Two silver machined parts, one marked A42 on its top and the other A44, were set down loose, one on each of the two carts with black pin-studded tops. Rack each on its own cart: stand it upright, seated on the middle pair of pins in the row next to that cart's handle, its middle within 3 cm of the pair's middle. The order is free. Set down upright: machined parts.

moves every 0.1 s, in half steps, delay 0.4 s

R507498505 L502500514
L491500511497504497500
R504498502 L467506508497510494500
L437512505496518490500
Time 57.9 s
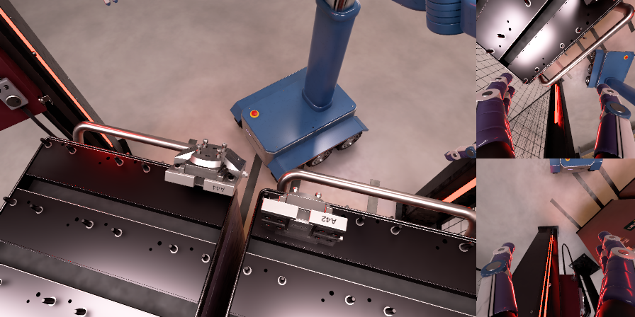C563 R388659482500600500548500412126t500425646i512574647m488574647e462582522 L597641303500600501452499588126t500575645i512426647m488426647e595605382

L413514505494524484500
L396516507491530484500
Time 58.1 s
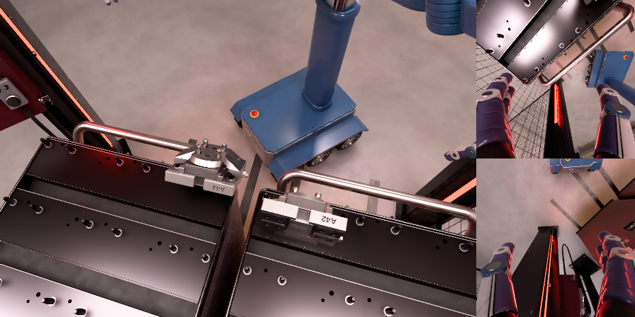C563 R387659481500600500548500412126t500425646i512574647m488574647e462582522 L597641303500600501452499588126t500575645i512426647m488426647e595605382

L387518512487534482500
L383518519484536482500
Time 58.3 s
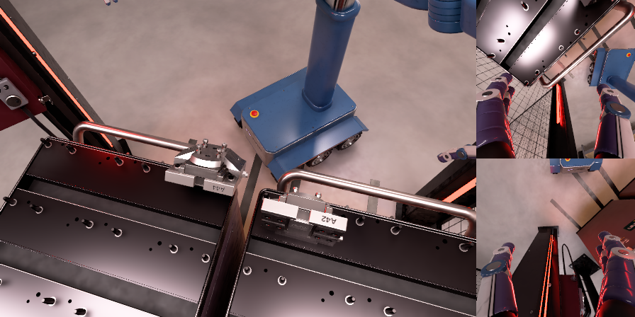C563 R387659481500600500548500412126t500425646i512574647m488574647e461582522 L594642303502600500455501589126t500575645i512426647m488426647e596604382

L385514522485536484500
L387514524490536482500
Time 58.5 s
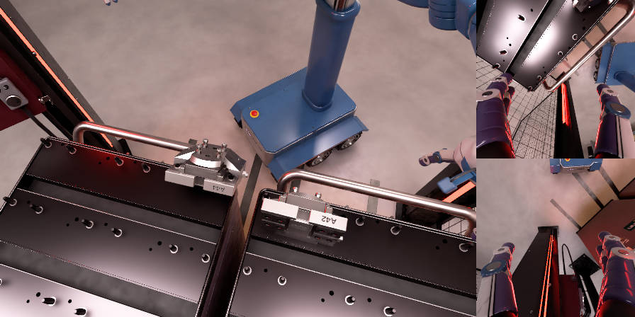C563 R387659481500600500548500412126t500425646i512574647m488574647e461582522 L582643301510599497466506594126t500575645i512426647m488426647e596603383

L383516525491538481500
L384524526490536482500
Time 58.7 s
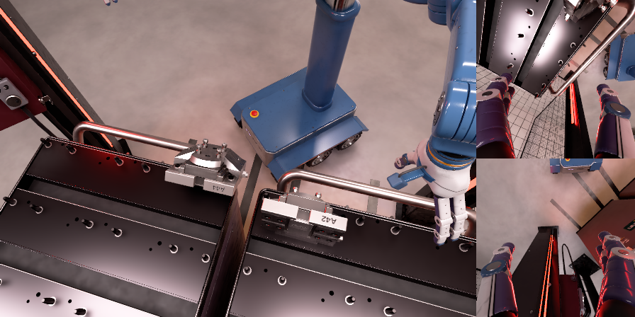C563 R387659481500600500548500412126t500425646i512574647m488574647e461582522 L568645301516598490479514597126t500575645i512426647m488426647e594601383

L385530531490536482500
R507500505 L396536534490536482500
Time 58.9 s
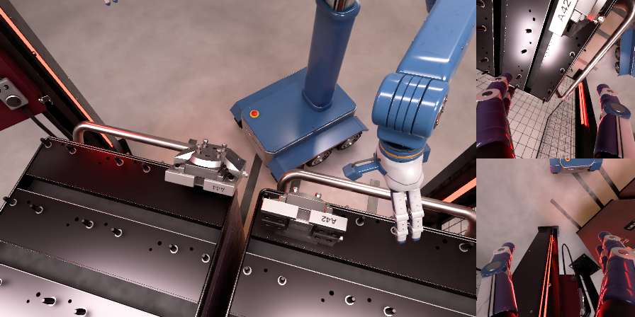C563 R387659481500600500548500412126t500425646i512574647m488574647e461582522 L559646302520597484489519598126t500575645i512426647m488426647e591597384

L407540535491532484500
L430536530492524488500
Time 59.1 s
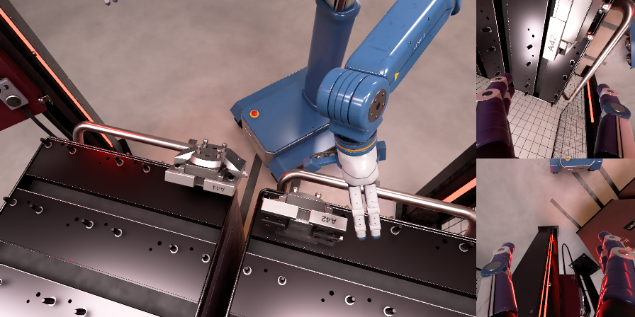C563 R387659481500600500548500412126t500425646i512574647m488574647e462582522 L543648304526593475508523597126t500575645i512426647m488426647e583592385

L453526523496518493500
L478514514497510497500
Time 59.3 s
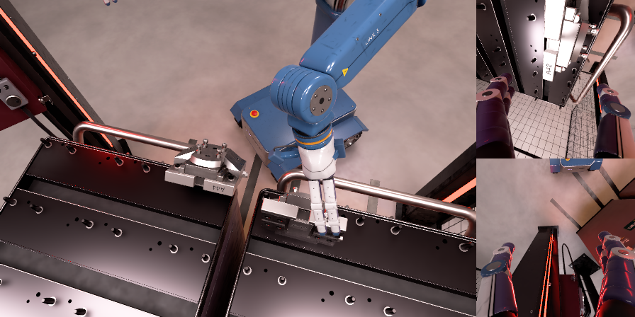C563 R387659481500600500548500412126t500425646i512574647m488574647e462582522 L530652307529590468522526594126t500575645i512426647m488426647e575588387

hold
L510500505
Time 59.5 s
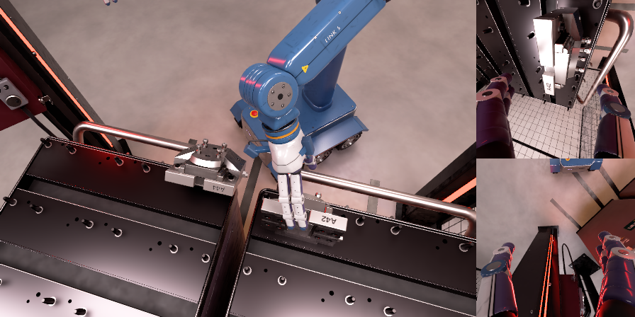C563 R387659481500600500548500412126t500425646i512574647m488574647e461582522 L520656310531587462534527590126t500575645i512426647m488426647e566585389

hold
hold
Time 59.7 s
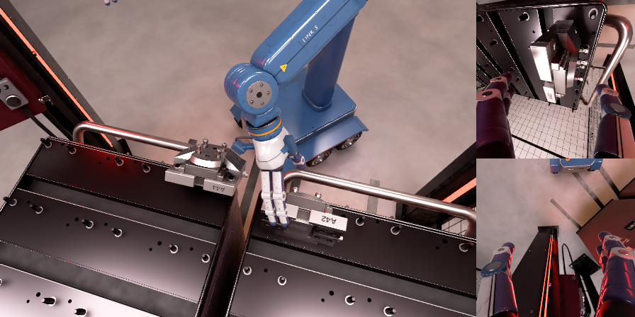C563 R387659481500600500548500412126t500425646i512574647m488574647e461582522 L515658312531586459540528587126t500575645i512426647m488426647e561584390

L508498503
L510500502501500499500
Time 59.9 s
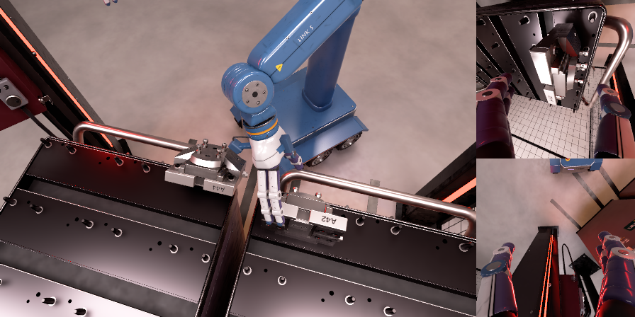C563 R387659481500600500548500412126t500425646i512574647m488574647e461582522 L514659312530586458541528587126t500575645i512426647m488426647e560584390

L515514492
L521530484501498499500
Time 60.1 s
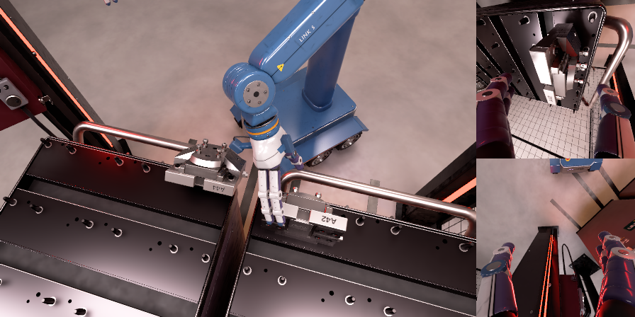C563 R387659481500600500548500412126t500425646i512574647m488574647e461582522 L514659312530586458540528587126t500575645i512426647m488426647e560584390

L525544477
L528550475500498497500
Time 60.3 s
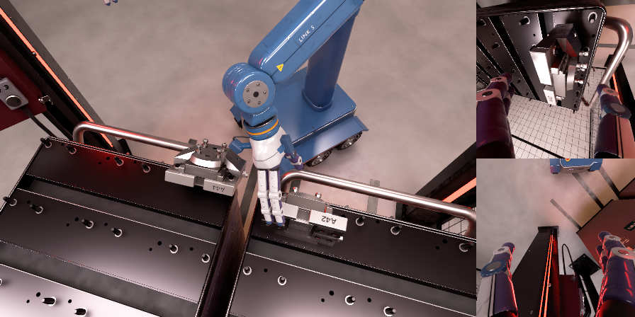C563 R387659481500600500548500412126t500425646i512574647m488574647e461582522 L514659312530586458541528587126t500575645i512426647m488426647e560584390

L528550477
L528544483500498500500
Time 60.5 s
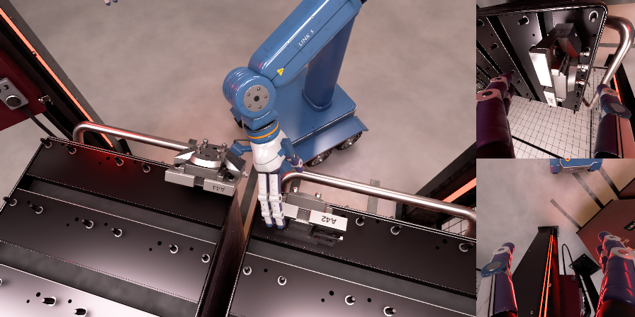C563 R387659481500600500548500412126t500425646i512574647m488574647e461582522 L515661310530586459541528587126t500575645i512426647m488426647e559585390

L526536487
L522524491
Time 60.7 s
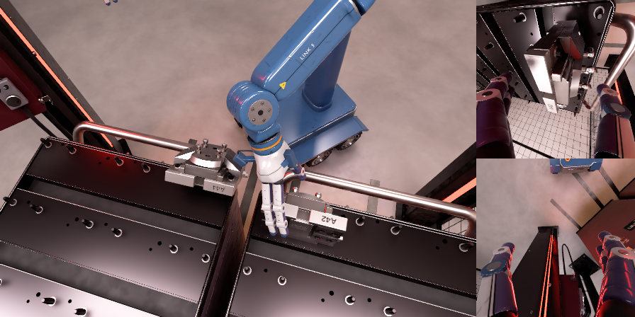C563 R387659481500600500548500412126t500425646i512574647m488574647e461582522 L516667307531586459540527587126t500575645i512426647m488426647e558588388

L517510498
hold
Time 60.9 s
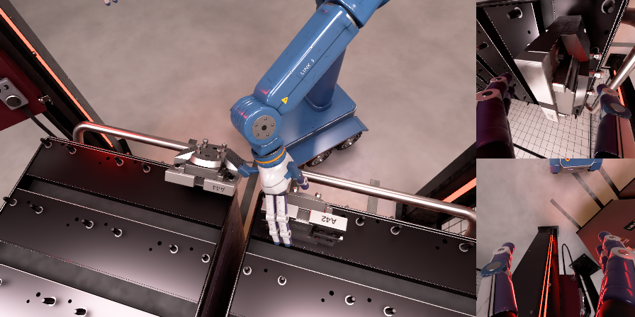C563 R387659481500600500548500412126t500425646i512574647m488574647e461582522 L518672305532586460540526588126t500575645i512426647m488426647e557591386

hold
hold
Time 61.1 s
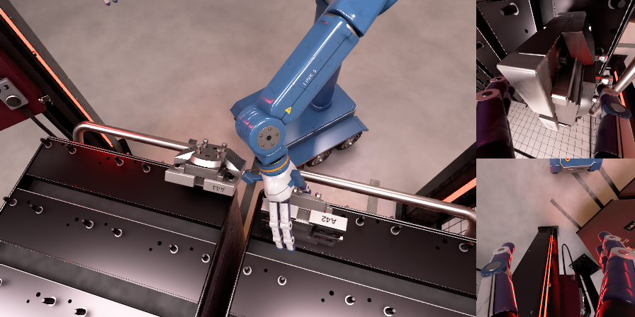C563 R387659481500600500548500412126t500425646i512574647m488574647e461582522 L520675303531586460540526588126t500575645i512426647m488426647e557594384

hold
hold
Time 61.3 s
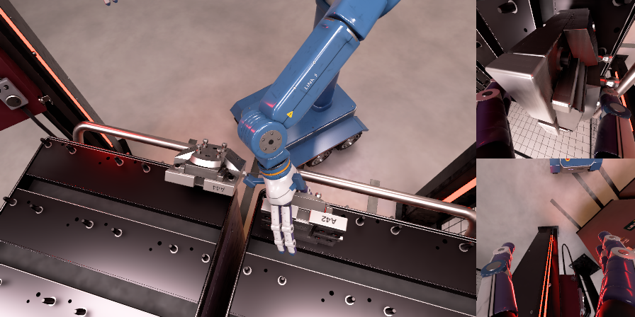C563 R387659481500600500548500412126t500425646i512574647m488574647e461582522 L520677302531586460540527588126t500575645i512426647m488426647e557595383

L514496506
hold
hold
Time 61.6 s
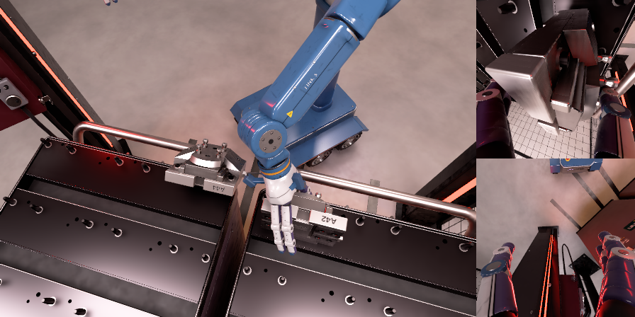C563 R387659481500600500548500412126t500425646i512574647m488574647e461582522 L520677302531586460540527588126t500575645i512426647m488426647e557595383

Lt500499500i500501500m500501500
Lt500495500i500505500m500505500
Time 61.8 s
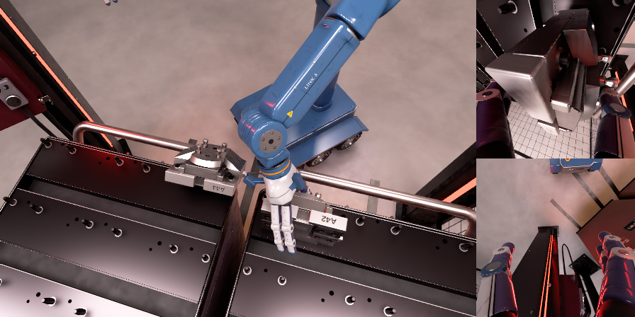C563 R387659481500600500548500412126t500425646i512574647m488574647e461582522 L520677302531586460540527588126t500575645i512426647m488426647e557595383

Li500505500m500505500
Lt500495500i500505500m500505500
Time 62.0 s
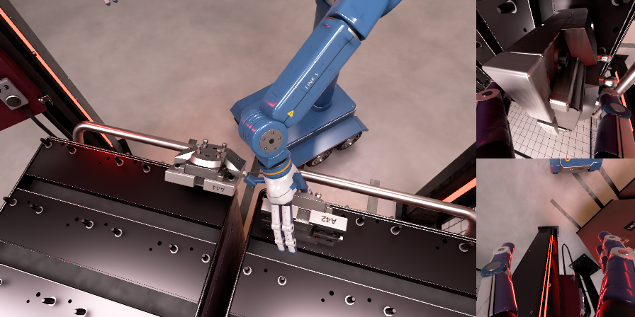C563 R387659481500600500548500412126t500425646i512574647m488574647e461582522 L521677302531586460540527588126t500575645i512426647m488426647e558595383

Lt500496500i500504500m500504500
Lt500496500i500504500m500504500
Li500504500m500504500
Lt500497500i500504500m500504500
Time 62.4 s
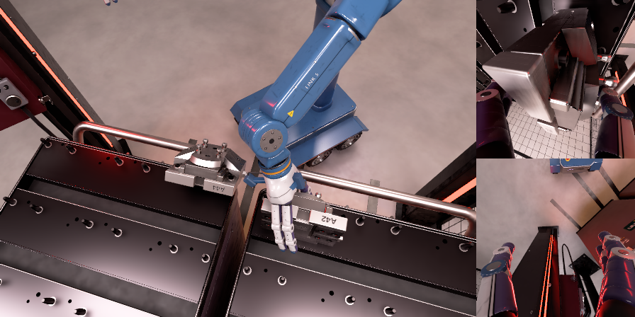C563 R387659481500600500548500412126t500425646i512574647m488574647e461582522 L521677302531586460540527588122t500570646i512431647m488431647e558595383

Lt500497500i500504500m500504500
Lt500497500i500504500m500504500
Lt500497500i500504500m500504500
Lt500502500i500504500m500504500
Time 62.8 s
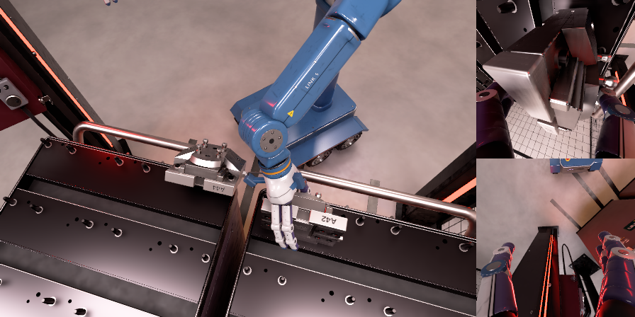C563 R387659481500600500548500412126t500425646i512574647m488574647e461582522 L521677302531586460540527588114t500567646i512435647m488435647e558595383

Li500504500m500504500
Li500504500m500504500
Li500504500m500504500
Li500504500m500504500
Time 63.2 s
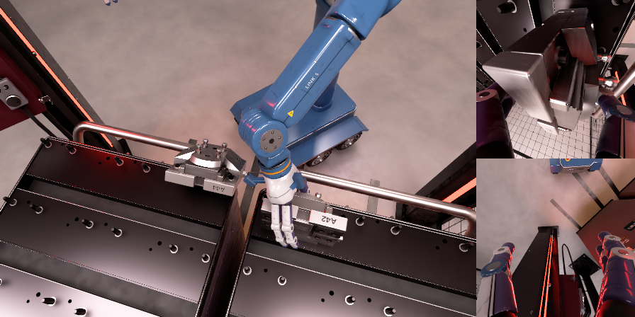C563 R387659481500600500548500412126t500425646i512574647m488574647e461582522 L521677302531586460540527588105t500563646i512441647m488441647e558595383

Li500504500m500504500
Li500504500m500504500
Li500504500m500504500
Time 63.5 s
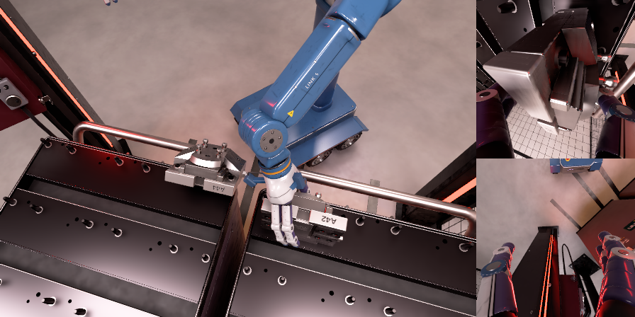C563 R387659481500600500548500412126t500425646i512574647m488574647e461582522 L521677302531586460540527588105t500566646i512444647m488444647e558595383

Li500504500m500504500
Li500505500m500505500
Li500505500m500505500
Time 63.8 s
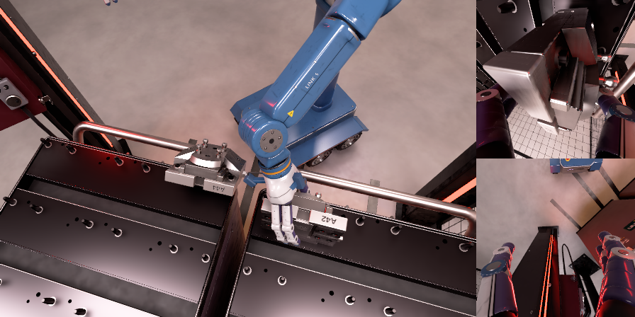C563 R387659481500600500548500412126t500425646i512574647m488574647e461582522 L521677302531586460540527588100t500566646i512448647m488448647e558595383

Li500505500m500505500
Li500505500m500505500
Li500505500m500505500
Li500505500m500505500
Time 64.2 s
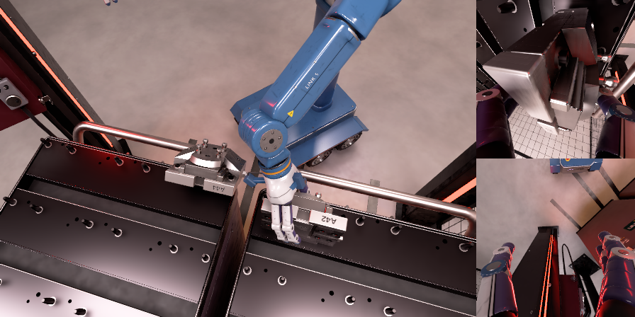C563 R387659481500600500548500412126t500425646i512574647m488574647e461582522 L521677302531586460540527588097t500566646i512452647m488452647e558595383

Li500505500m500505500
Li500505500m500505500
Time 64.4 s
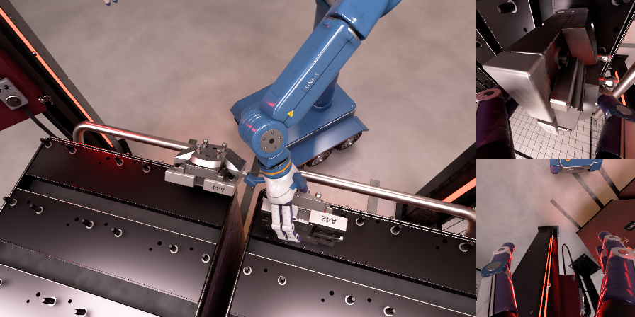C563 R387659481500600500548500412126t500425646i512574647m488574647e461582522 L521677302531586460540527588094t500566646i512455647m488455647e558595383

Li500505500m500505500
Li500505500m500505500
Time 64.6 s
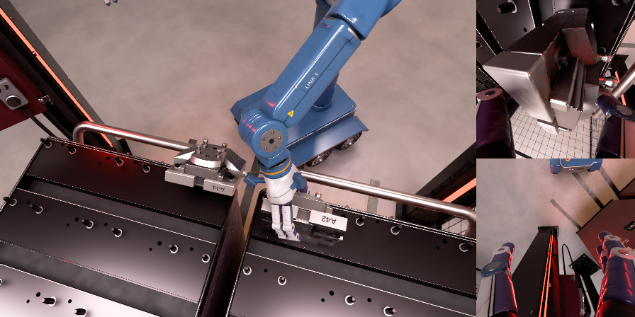C563 R387659481500600500548500412126t500425646i512574647m488574647e461582522 L521677302531586460540527588091t500566646i512458647m488458647e558595383

Li500505500m500505500
Li500505500m500505500
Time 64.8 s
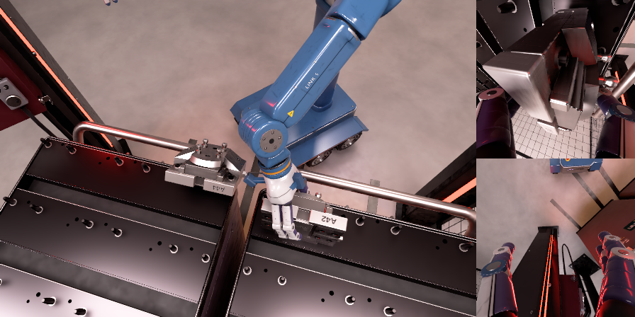C563 R387659481500600500548500412126t500425646i512574647m488574647e461582522 L521677302531586460540527588088t500566646i512460647m488460647e558595383

Li500505500m500505500
Li500505500m500505500
